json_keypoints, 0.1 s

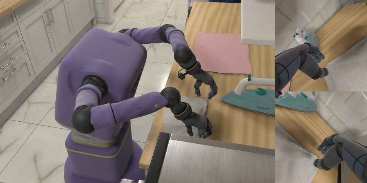R 619 -377 952, 1 1 -100, 100 5 1, 28, tips 17 18 106, 26 62 107, 7 62 107. L 622 -146 958, 2 0 -100, -100 0 -2, 29, tips 17 -18 105, 26 -62 106, 7 -62 106. Camera 656 -1144 1730, -25 76 -61, 96 27 -6
{"right": {"points": [618.0, -378.6, 1071.6, 595.4, -378.4, 951.4, 643.6, -376.1, 952.0], "thumb": [17.0, 18.2, 105.6], "index": [26.3, 62.1, 106.6], "middle": [7.2, 62.1, 106.6]}, "left": {"points": [620.5, -145.8, 1078.3, 597.8, -145.6, 957.9, 646.8, -145.7, 958.6], "thumb": [16.6, -17.8, 105.4], "index": [26.3, -62.4, 106.4], "middle": [7.2, -62.4, 106.4]}}

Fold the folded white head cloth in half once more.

{"right": {"points": [606.2, -384.2, 1095.9, 584.8, -385.4, 975.3, 633.1, -379.6, 976.5], "thumb": [17.1, 17.7, 106.0], "index": [26.3, 62.9, 106.5], "middle": [7.2, 62.9, 106.5]}, "left": {"points": [605.1, -123.9, 1102.8, 584.8, -122.2, 982.1, 633.4, -126.6, 983.7], "thumb": [16.9, -18.2, 105.0], "index": [26.3, -62.7, 106.2], "middle": [7.2, -62.8, 106.3]}}
